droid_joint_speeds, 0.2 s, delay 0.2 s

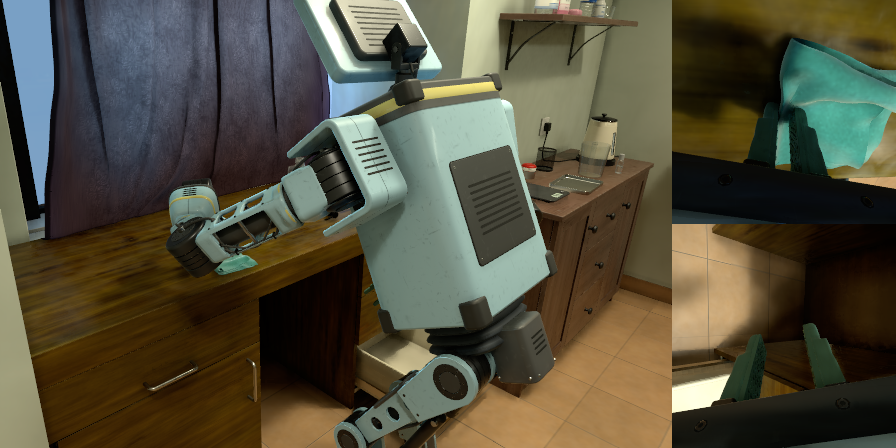R joints 10 50 -42 111 -8 -24 -40, 332 -224 605, 61 37 -70, 66 24 71, 36. L joints 79 31 -54 81 63 -93 33, 564 202 777, -2 -14 -99, -10 -98 14, 12. Torso joints 402. Base. Camera -560 934 1399, 63 -69 -36, -73 -68 4

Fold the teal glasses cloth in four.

[0.01, 0.00, 0.00, 0.00, 0.00, 0.00, 0.00, 0.68, -0.01, 0.00, 0.00, -0.01, 0.00, 0.02, -0.01, 0.94, 0.000, 0.000, 0.000, 0.00]
